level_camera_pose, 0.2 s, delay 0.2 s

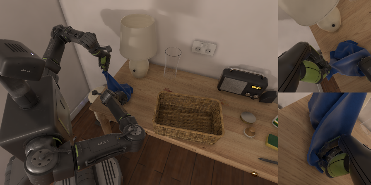R -154 849 693, 2 100 4, 36 -5 93, 0, tips 19 41 122, 28 54 124, 4 53 123, -13 52 122, -27 54 110. L -212 622 768, -9 98 -20, -40 -22 -89, 0, tips 14 -42 123, 21 -46 124, 2 -49 126, -13 -47 121, -28 -49 109. Camera 863, -2 73 68, 100 3 0
R462712423502600504536495593000t500500500i500500500m500500500r500500500l500500500 L447655442491598480460478411000t500500500i500500500m500500500r500500500l500500500

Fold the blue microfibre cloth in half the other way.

R461713423502600504536496593000t502532482i492480491m501490496r500497500l500497500 Lt507465479i496521488m503514493l500499500
